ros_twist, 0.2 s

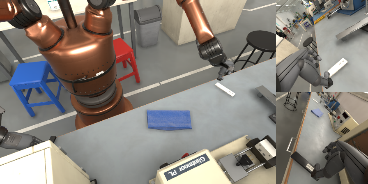R 511 -252 83, -12 8 -99, 54 84 0, 25, tips 13 14 90, 14 65 91, 5 37 62, -8 34 55. L 520 585 83, 25 7 -96, 25 -97 0, 25, tips 14 -14 91, 14 -66 91, 5 -36 62, -8 -34 55. Camera 881 20 670, -59 21 -78, 38 92 -4

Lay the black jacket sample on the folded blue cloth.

right_twist: {linear: {x: 0.003, y: -0.033, z: 0.003}, angular: {x: 0.00, y: 0.00, z: 0.12}}
right_gripper: {position: 0.025}
right_thumb: {thumb_x: 0.000, thumb_y: 0.000, thumb_z: 0.000}
right_index: {index_x: 0.000, index_y: 0.000, index_z: 0.000}
right_middle: {middle_x: 0.000, middle_y: 0.000, middle_z: 0.000}
right_ring: {ring_x: 0.000, ring_y: 0.000, ring_z: 0.000}
left_twist: {linear: {x: -0.010, y: 0.033, z: 0.000}, angular: {x: 0.00, y: 0.01, z: 0.24}}
left_gripper: {position: 0.025}
left_thumb: {thumb_x: 0.000, thumb_y: 0.000, thumb_z: 0.000}
left_index: {index_x: 0.000, index_y: 0.000, index_z: 0.000}
left_middle: {middle_x: 0.000, middle_y: 0.000, middle_z: 0.000}
left_ring: {ring_x: 0.000, ring_y: 0.000, ring_z: 0.000}
